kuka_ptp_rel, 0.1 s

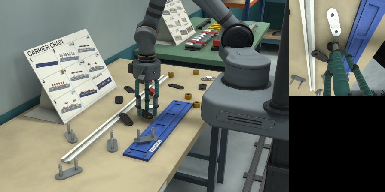R joints 64 -82 36 125 -5 23 48, 417 -43 884, -1 0 -100, -58 -81 1, 49. Torso joints 799. Base. Camera -92 1107 1471, 38 -84 -39, -91 -41 0

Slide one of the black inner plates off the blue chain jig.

PTP_REL {A1 -0.31, A2 0.59, A3 1.42, A4 -1.11, A5 0.61, A6 -0.43, A7 0.61}
GRIP(39.8)
